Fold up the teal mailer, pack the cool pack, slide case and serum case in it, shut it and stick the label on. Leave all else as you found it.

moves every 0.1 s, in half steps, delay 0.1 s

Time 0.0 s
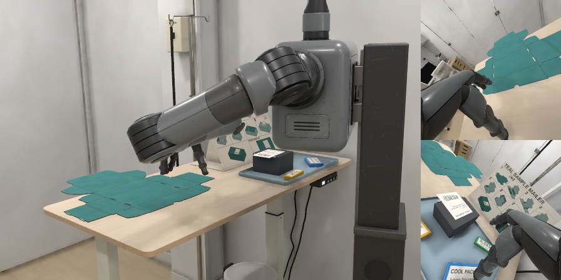C512 R586589710500600500406500535096t517487622i529606624m506607625r482607621e633561621 L480594583500600500593501464096t517513622i529394623m506393625r482393621e469551489

hold
Lt507496501i500497499m500499500
Lt537474501i501488494m500491498r500496499
Lt558444488i503473483m500475493r499487495
Lt550419468i504469477m500462483r497473485
Lt511413454i503477481m500470484r497470480
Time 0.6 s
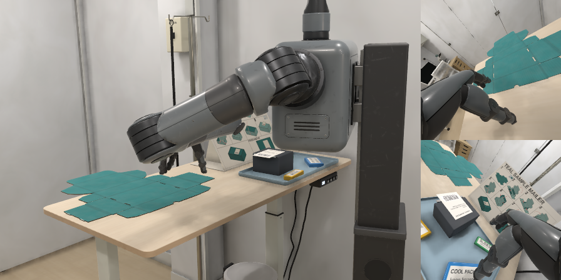C512 R586589710500600500406500535096t517487622i529606624m506607625r482607621e633561621 L480594583499600500593501464084t567476618i531377615m506375621r481384618e469551489

Lt483436463m500481485
Li501494494m500491491r499490491
Li500497497r500496495
Lt493496498i501495494
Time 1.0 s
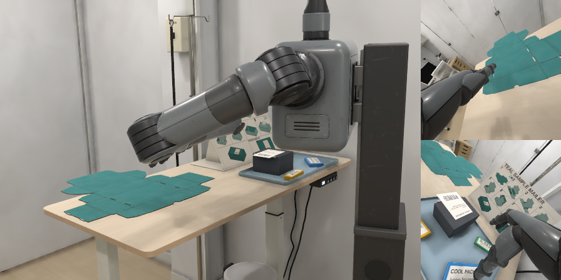C512 R586589710500600500406500535096t517487622i529606624m506607625r482607621e633561621 L480594583500600500593501464028t563399575i533361602m506348603r478358599e469551489

Rt507504501i500503499m500501500 Lt499499499
Rt537526501i501512494m500509498r500504499 Lt499499500
Rt558556488i503527483m500525493r499513495 Lt499500500
Rt550581468i504531476m500533487r497527485
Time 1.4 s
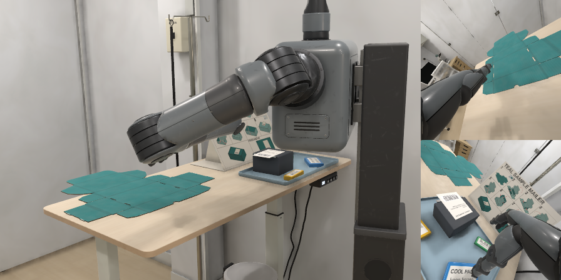C512 R586589710500600500406500535095t541501624i530612621m506613624r482609620e633561621 L480594583499600500593501464028t560397574i533360600m506347601r478356597e469551489

Rt511587454i503524481m500529484r497530480 Lt497499500
Rt483564463m500521484 Lt494497500
Rm500512489r499510491 Lt498499500
Ri500501499r499505495
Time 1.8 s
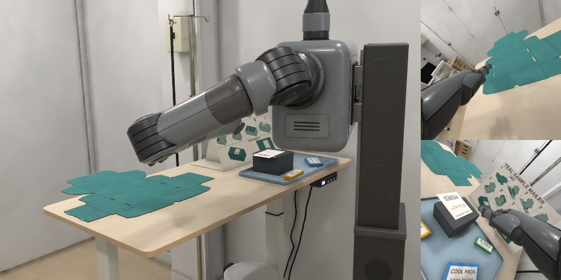C512 R586589710500600500406500535032t568596577i533640600m506649605r479641601e633561621 L480594583499600500593501464026t557396574i533360600m506347601r478356597e469551489

Rt493504498i500501499
R474498481500500497500 L469506500500506500500
R435496450498500493500t499501500 L421516501500514500500
R408494429495502490500i500501499r500500499 L387522501500520500500
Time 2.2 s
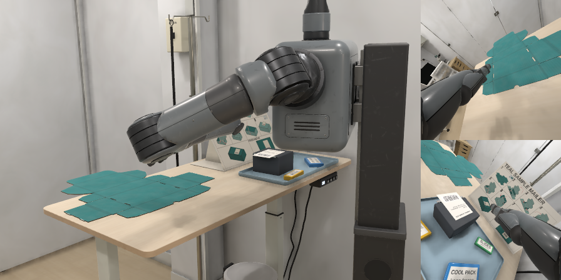C512 R583589707501600500406501535027t558603574i533641599m506653602r478645597e634562619 L475595584499600500592501461027t558397574i533360600m506347601r478356597e469550485

R399492424495502490500 L376522497501520498500e491470458
R400494426495500490500r500499500 L378520499503520500500e492470469
R405496430495500490500i500501499 L381520501502520501500e494478479
R405496432496500492500t499500500 L381520504502522501500e495484493
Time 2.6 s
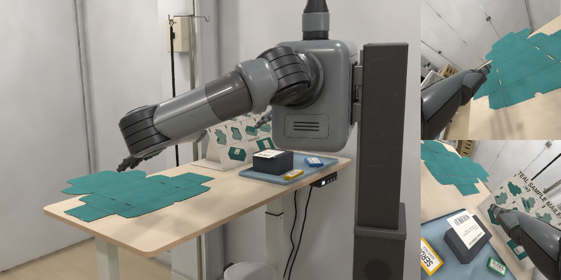C512 R561588690510599497407510536028t559603574i533642598m506653602r478644597e633563619 L449600584500600500585500447027t558397574i533360600m506347601r478356597e467544479

R402496433496500492500r500501500 L380520503502522501500e495486503
R397500436495500490500i500501499 L380526503503520503500e494490519
R390504441495500490500 L383534505504518501500
R388508452495502490500 L402556514502516501500
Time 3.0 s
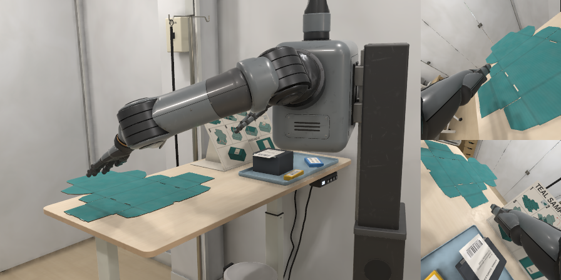C512 R539588676517598494409518536028t558603574i533643597m506653602r478645597e625562630 L423605585500600500575500434027t558397574i533360600m506347601r478356597e466542483

R388512462494502492500 L428580526502510501500
R386516471495500493500 L457584529
R384518472496500492500 L479570524
R384520482496500492500 L493546515502500504500
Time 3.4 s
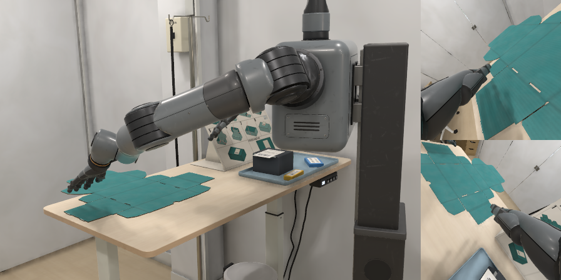C512 R514591668525596490411527536029t558603574i533643597m506653602r478645597e606560645 L409622590501600500570500429027t558397574i533360600m506347601r478356597e469548498

R383524495495500493500
R393542509495502493500 L498504499
R408566519 L500500500500500500500
R427588522498500499500 L502500501
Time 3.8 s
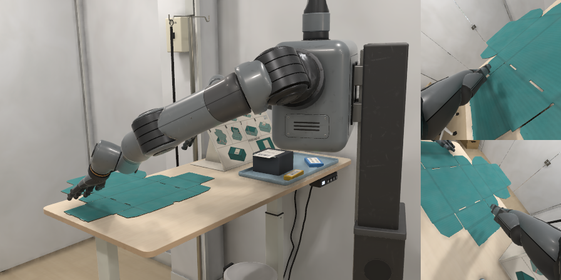C512 R490598668532594487414535537029t558603574i533643597m506653602r478645597e582561651 L409626591499600501570501429027t558397574i533360600m506347601r478356597e470550499

R448604518
R468582510
R489538501
hold
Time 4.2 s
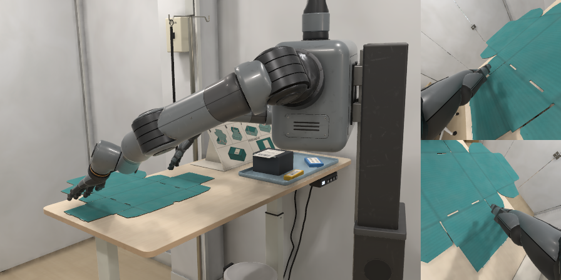C512 R480616671533593486414536537029t558603574i533643597m506653602r478645597e573565649 L409626592499600501570501429027t558397574i533360600m506347601r478356597e470550499

hold
R500504500 L500502500
R499518502 L499516502
R500530500 L500532503
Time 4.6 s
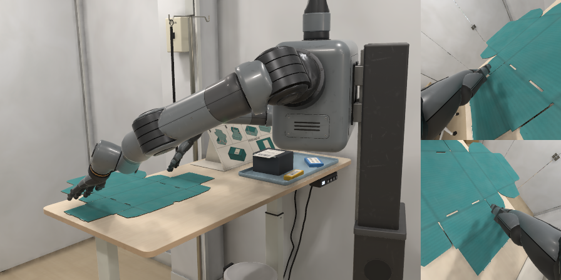C512 R480617671532594487414535537029t558603574i533643597m506653602r478645597e574566648 L409626592499600501570501429027t558397574i533360600m506347601r478356597e470551500

R503532497 L504534501
R505528491 L513528500
R508518475 L527518496i500498497e500506484
R512514461497498497500 L540512490i500499498
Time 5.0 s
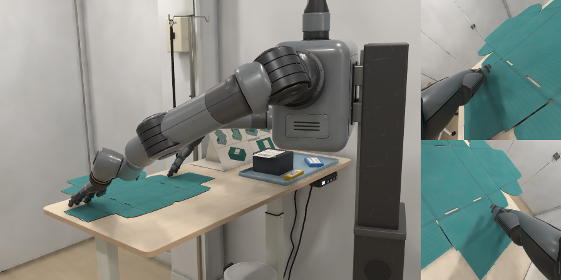C512 R481622670531594487413533537030t558603574i533643597m506655598r478645597e575568647 L410632592498600502571502429029t558397574i533358597m506345599r478356597e472553501

R527506452495490493500 L541502461491506492500m500502503
R542500444493480489500i500497503 L543492434485512484500i500503503m500503503
R551498443493476486500i500497502m500495506 L543488421481516482500i500503503m500502503
R551498446495476485500i500499501m500495507 L540488422479516482500i500500498m500502502
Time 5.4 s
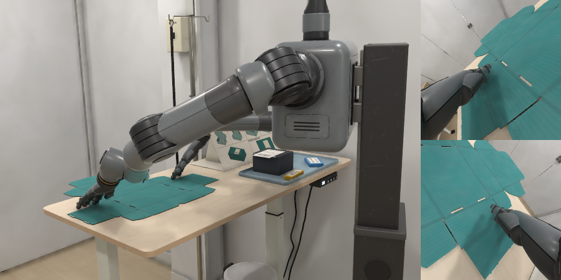C512 R487622660534594489411535530030t558603574i533642598m506657596r478645597e583568646 L419630583503600497567495426029t558397574i533358598m506345599r478356597e468549486

R549500455496472486500i500502497m500494507 L536488423477514481500i500499496m500503503
R549500461495466488500i500502498m500493508 L534488426477514481500m500506506e490454460
R550502463496460489500m500492509 L535488428477514483500m500507507e491458464
R548502465496458489500m500492509 L535488425477514483500i500499500m500504504e497462461
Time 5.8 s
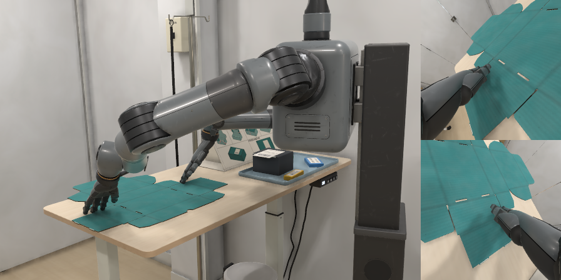C512 R498620651540591497409541510030t558603574i533643596m506655599r478645597e591565647 L426625566512598483557479420028t558397574i533358595m506346600r478356597e466540475

R547502466496458489500 L534494424480516486500m500508507
R544504467496458489500 L532498422483518489500m500503502
R540504468498462490500m500493508 L528500427485518490500m500503501
R536504470499468489500 L526502433487516491500m500502499
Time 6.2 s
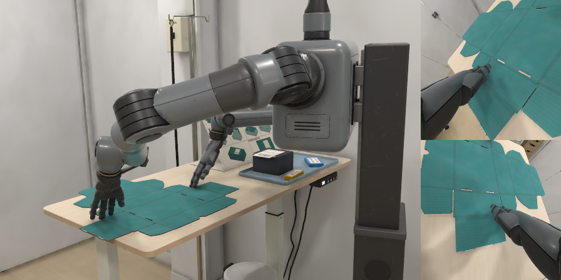C512 R507619645542590510411543483029t558603574i533643596m506653601r478645597e598560648 L433622551514595472545469416028t558397574i533357596m506348603r478356597e468534464

R526506475499480489500 L519504453489512491500m500505503
R518508481 L512504471491506492500m500504502
R512508489m500494506 L507504485
hold
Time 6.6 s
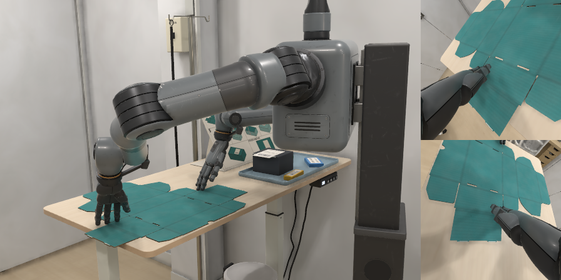C512 R511619641542590515414544473029t558603574i533643596m506653602r478645597e600559649 L436622542514593467538464415028t558397574i533357596m506347598r478356597e469532460

R507508498
Lm500504505
Lm500504506
hold
Lm500505507 B498500500
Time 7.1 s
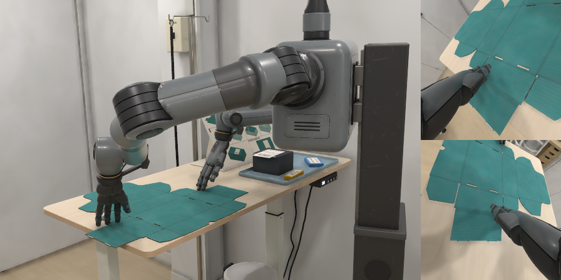C512 R511619641542590514414544473029t558603574i533643596m506653602r478645597e600559649 L436621542515593467538464415029t558397574i533357596m506346598r478356597e469532460

B496500500
Rm500494506 Lm500505507 B495500500
B494500500
B493500500
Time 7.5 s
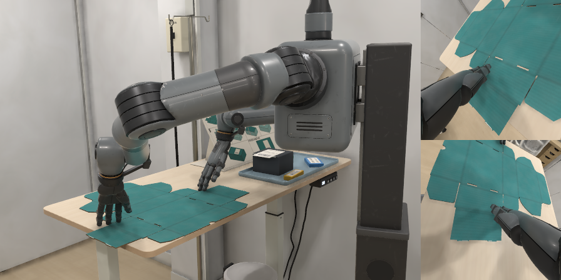C512 R513619640542590514415544473029t558603574i533643596m506653601r478645597e601559648 L438621541514593467538464415029t558397574i533357596m506345598r478356597e471532459

B492500500
Lm500507508 B491500500
Lm500507509 B490500500
B490500499
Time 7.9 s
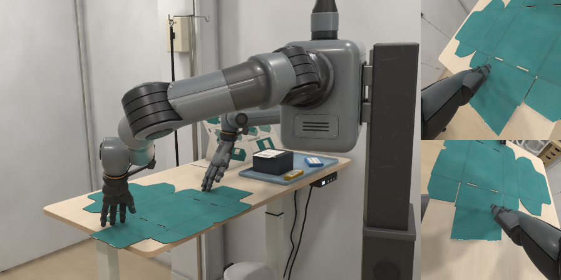C512 R516619638542590514415545473029t558603574i533643596m506653601r478645597e605559646 L441621540514593467539464415029t558397574i533357596m506345599r478356597e474532458

L505508497495502496500m500508509 B490500499
Rm500493507 L505508497m500507508 B490500500
Lm500507508 B490500500
Rm500493508 Lm500506506 B490500500
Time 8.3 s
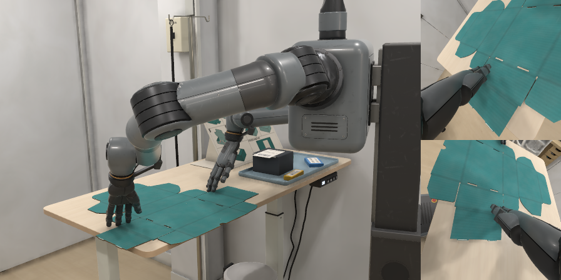C512 R521619637542590514415544473029t558603574i533643596m506653601r478645597e609559645 L446621538514594467538465415029t558397574i533357596m506346600r478356597e479532456

Rm500493508 Lm500506507 B491500500
B492500500
Lm500507507 B492500500
Lm500508508 B493500500
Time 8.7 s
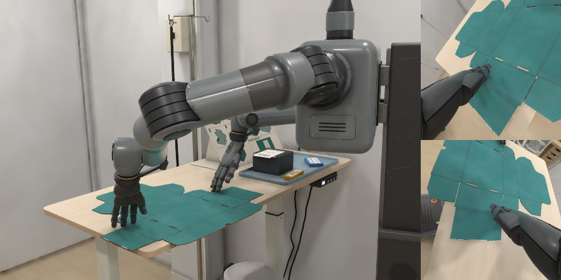C512 R524619635542590514415544473029t558603574i533643596m506653601r478645597e613559643 L449621537514593467538464415029t558397574i533357596m506346600r478356597e482532455

Rm500493507 Lm500507508 B495500500
R507508501501498493500 Lm500508508 B496500500
hold
hold
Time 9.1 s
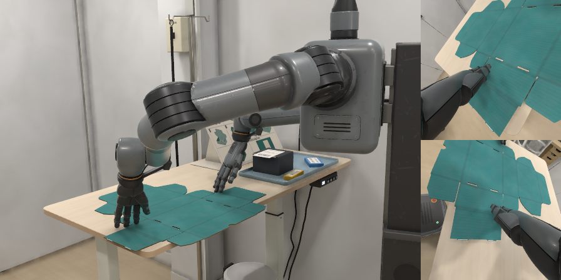C512 R526619635542590515415544473029t558603574i533643596m506653602r478645597e615559643 L451621537514594468538465415028t558397574i533357596m506347601r478356597e484532454

Rm500494507 B499500500
B498500500
R506508500 B496500500
Rm500494507 B495500500
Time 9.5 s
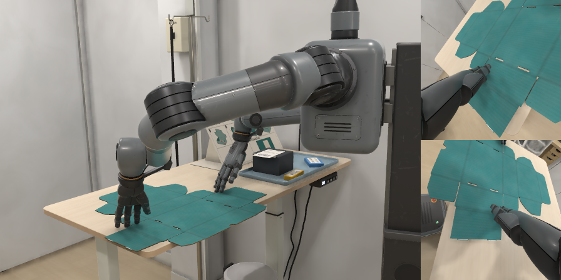C512 R527619635542590515415544473029t558603574i533643596m506654601r478645597e616559643 L451621536514594468538465415028t558397574i533357596m506347601r478356597e485532454

Rm500493507 B494500500
B493500500
B491500500
B490500500
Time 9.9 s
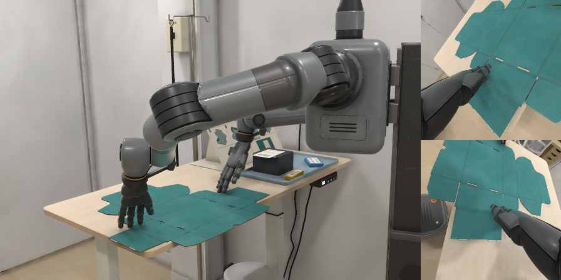C512 R529619633542590515415544473029t558603574i533643596m506653601r478645597e618559641 L454621535514594468538465415028t558397574i533357596m506347602r478356597e488532453

B490500500
B490500500
B490500500
Lm500506507 B490500500
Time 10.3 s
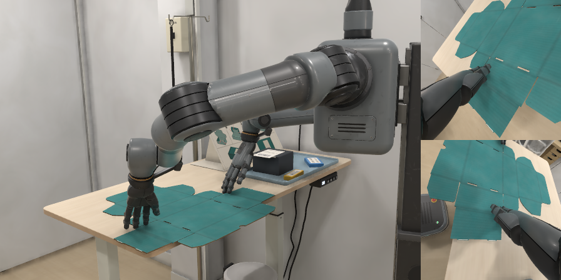C512 R534619632542590515415544473029t558603574i533643596m506653601r478645597e623559640 L459621534514594468538465415028t558397574i533357596m506348602r478356597e492532451

B491500500
B491500500
Lm500507507 B492500500
Rm500493507 Lm500506506 B494500500
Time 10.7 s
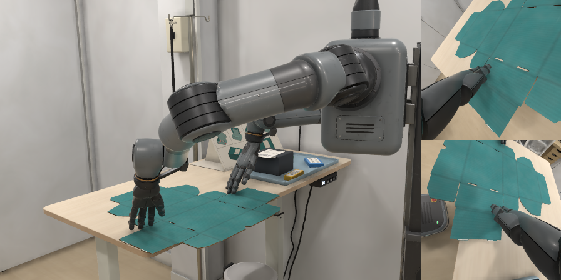C512 R538619630542590515415544473029t558603574i533643596m506653601r478645597e626559638 L462621532514594468538465415028t558397574i533357596m506347601r478356597e495532450

Lm500506506 B495500500
Lm500506506 B496500500
hold
hold
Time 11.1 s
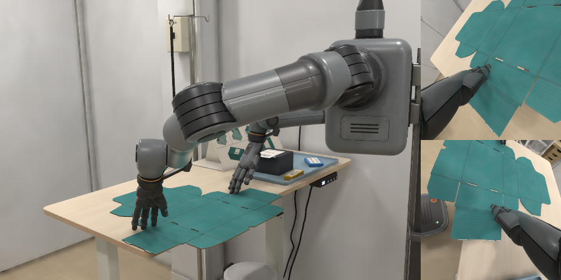C512 R539619630542590515415544473029t558603574i533643596m506653601r478645597e628559638 L464621531514594468538465415028t558397574i533357596m506347601r478356597e497532449

Rm500493507 Lm500507507 B498500500
B495500500
Rm500493508 B493500500
Lm500507508 B492500500
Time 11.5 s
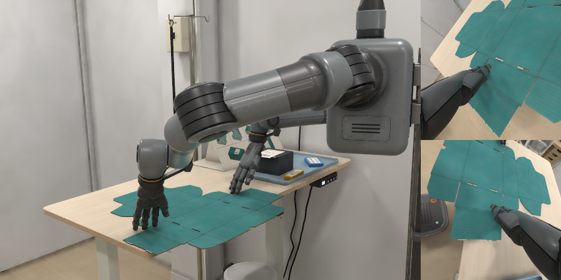C512 R540619629542590514415544473029t558603574i533643596m506653601r478645597e629559637 L465621531514594468538465415028t558397574i533357596m506347601r478356597e499532449

Rm500493508 Lm500507508 B491500500
B492500500
B495500500
Rm500494507
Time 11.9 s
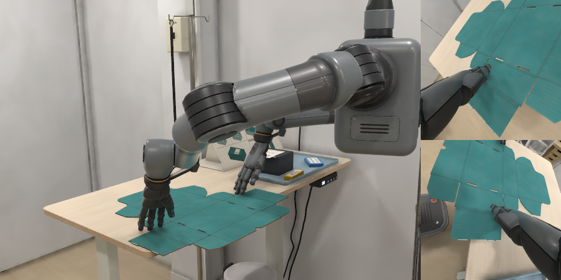C512 R544619628542590515415544473029t558603574i533643596m506653602r478645597e632559636 L469621530514594468538465415028t558397574i533357596m506347602r478356597e502532447

hold
Rm500495506
Lm500506506
Rm500494506
Rm500495505
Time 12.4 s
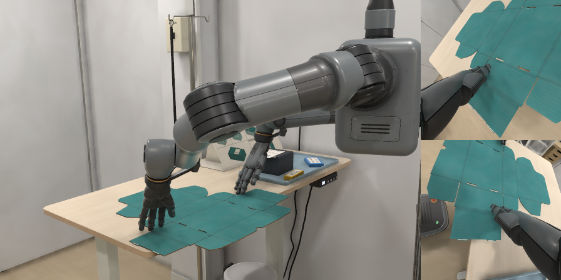C512 R544619628542590515415544473029t558603574i533643596m506653602r478645597e633559636 L469621530514594468538465415028t558397574i533357596m506348602r478356597e502532447

hold
Rm500495504
Lm500505505
hold
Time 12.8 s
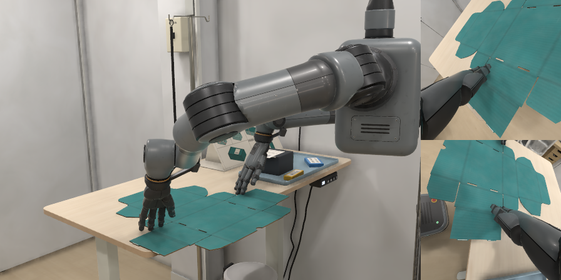C512 R544619628542590515415544472029t558603574i533643596m506653601r478645597e632559636 L469621530514594468538465415028t558397574i533357596m506348602r478356597e502532447

R497498503500500500500m500494506 L499496502500500500500
R489474519496496505500m500493507 L503468503506506500500
R478454539494488508500 L513442500508516499500
R463474555490480515500m500502498 L541462501520534498500m500497497
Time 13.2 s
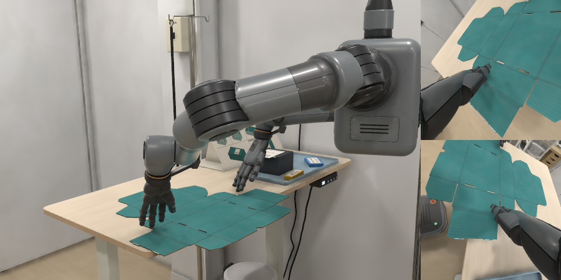C512 R541614632537592514414540468025t558603574i533643596m506646608r478645597e632557637 L470615530512595472533469411025t558397574i533357596m506353607r478356597e503529444

R453512568486474522500m500505496 L571506500531548497500m500495495
R445530574484472528500m500505496 L584534500537554497500
R444536575483470530500m500504496 L585542499537556497500
R444540578484470528500m500502498 L585544499538556498500m500499499
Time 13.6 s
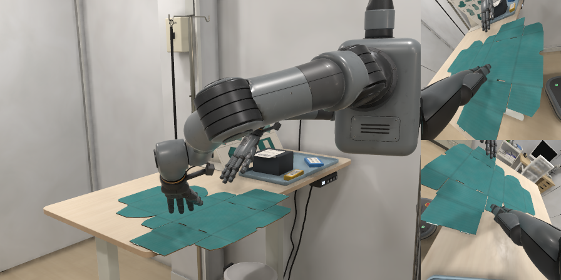C512 R529619648516598507418518446028t558603574i533643596m506652603r478645597e625560638 L487619531506600493494494400028t558397574i533357596m506348602r478356597e508531435

R446540572485472527500 L582544499538556498500
R460544550489480522500 L575556501534550497500
R478548526495488512500 L562566501528540498500
R491534511 L538562498517524499500e511556512
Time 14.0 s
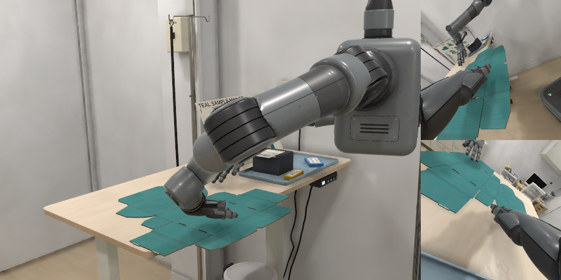C512 R519628659501600499427500432029t558603574i533643596m506653601r478645597e611565636 L502631532508598516459518411028t558397574i533357596m506347601r478356597e512542433

R497510503502500501500 L514550499e503534515
L503536500e500520513
L503526497
R493502496499500502500 L501518498r500501502
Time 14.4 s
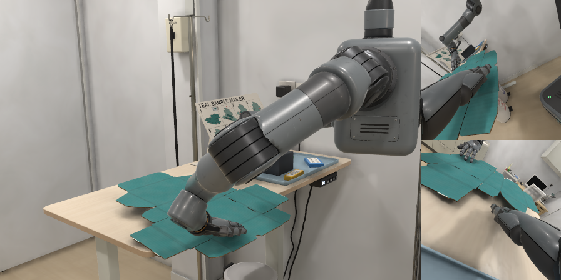C512 R519629659500600500427500432029t558603574i533643596m506653601r478645597e610565636 L504639532509598519456521413028t558397574i533357596m506347601r478355595e513547435

R479506490496500505500 Lr500501502
R454512477492500509500 L500504500
R433518467490500512500 Lr500503503
R427520456487500515500 Lr500503503
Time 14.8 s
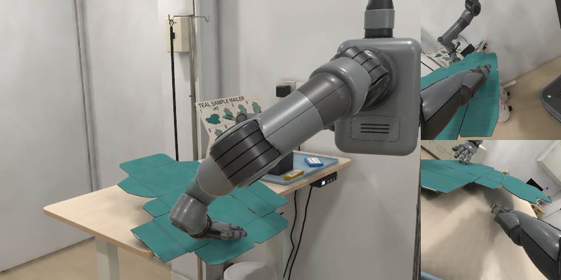C512 R509632654494600494427492432029t558603574i533643596m506653601r478645597e603568633 L504640532509598519456521413028t558397574i533357596m506347601r478354595e513548435

R430520446487500515500 Lr500503504
R434520441487500515500 Lr500503504
R440516444487500515500
R461510462491500511500 Lr500504504
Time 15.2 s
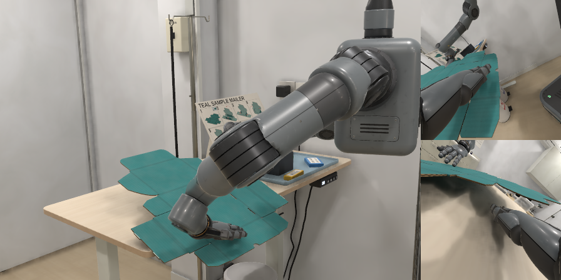C512 R494636642483597484429476434029t558603574i533643596m506653601r478645597e592572627 L504640532509598519456521413028t558397574i533357596m506347601r478355596e513548435

hold
hold
hold
hold
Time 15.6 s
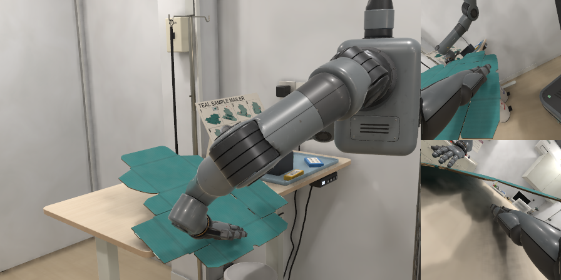C512 R493636640481597482429474434029t558603574i533643596m506653601r478645597e591573626 L504640532509598519456521413028t558397574i533357596m506347601r478356597e513548435

L498502499
L498496499
L498484499
R500500500 L499464504500496500500
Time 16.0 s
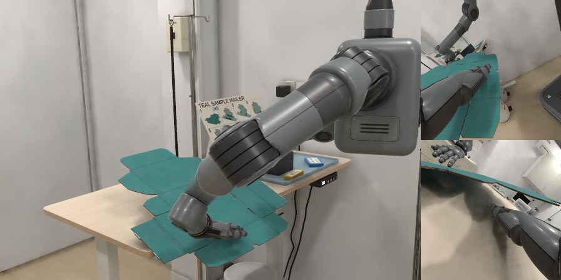C512 R493636640481597482429474434029t558603574i533643596m506653601r478645597e591573626 L504638532509598519455521413028t558397574i533357596m506347601r478357598e513547434

L498444509500488500500
L500446516498480499500r500499499
L502468520498476499500r500498498e491464495
R500500500 L503486521500474500500r500498498e485466505
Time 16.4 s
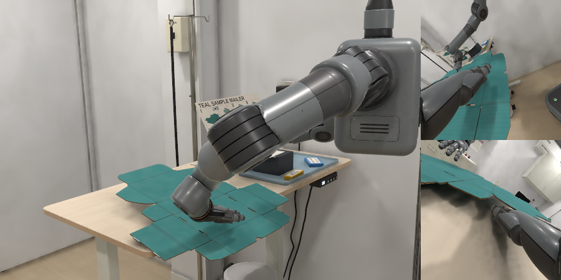C512 R493636640481597482429474434029t558603574i533643596m506653601r478645597e591573626 L504629535507598519468520408028t558397574i533357596m506347601r478357598e512539432

L500490521500472503500e488470505
L503490524500474500500e497492500
L508490525501476498500e516526487
L512494529501470498500e545576475
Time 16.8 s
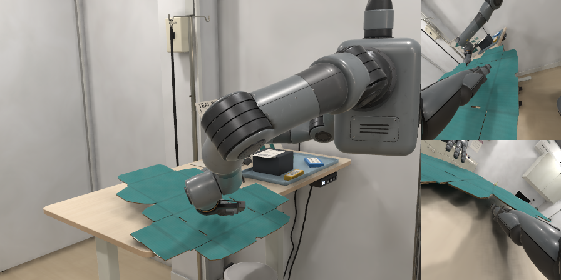C512 R492637640481597482429474434029t558603574i533643596m506653601r478645597e591573626 L504626540503598520487520403028t558397574i533357596m506347601r478356598e512538432

L511496536502464501500
L507496538500460503500
L502510538500458503500
L498540540502458501500
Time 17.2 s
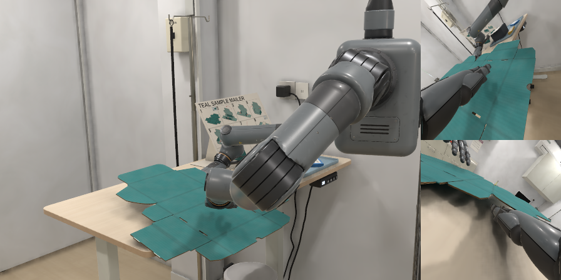C512 R493636640481597482429474434029t558603574i533643596m506653601r478645597e591573626 L506626548497598520515520403028t558397574i533357596m506347601r478356598e526562430

L497558531502466501500
L498556514
L498546499499496502500
L500542494
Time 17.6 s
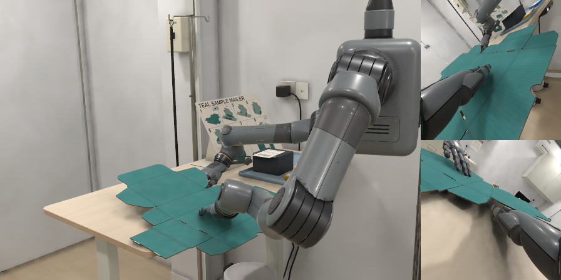C512 R493637640481597482429474434029t558603574i533643596m506653601r478645597e591573626 L505636553493597522529523407030t558397574i533357596m506344598r478354595e537575435

R491488495 L500536494m500503504
R476468488 L498528496m500504505
R471444475 Li500503504m500506507r500504505
R481422463t499501500 Li499504505m500507508
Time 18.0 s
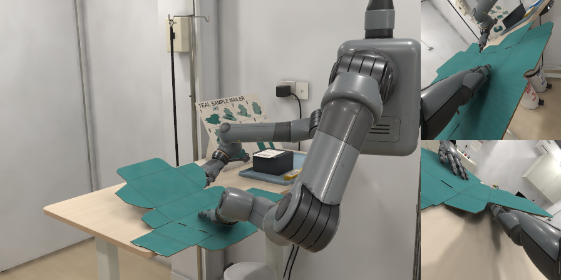C512 R489630637481597483429474434029t558603574i533643597m506653601r478645597e591572627 L504638553492597524530526408032t558397574i534354593m506342595r478352592e540577435

R503412450 L505522494m500506508
R530420447t501500499 Li499505505m500507508r501506507
R552438442 Li499505506m500507509r501506507
R566460438t503499499 Li499506507m500509510r501507508
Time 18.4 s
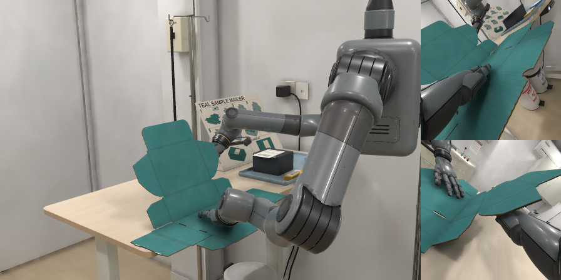C512 R495614626481597483429475434027t555604574i533643596m506653601r478645597e605573630 L505638553492597525529526408031t558397574i534355594m506344597r478354594e540577435

R571480435t503499500e588500499 Li499505506r501507508
R574496432t504499500 Li499506507m500510511r501507508
R573514433t504499500 Lr501507508
R569530438t504499500 Li499506507
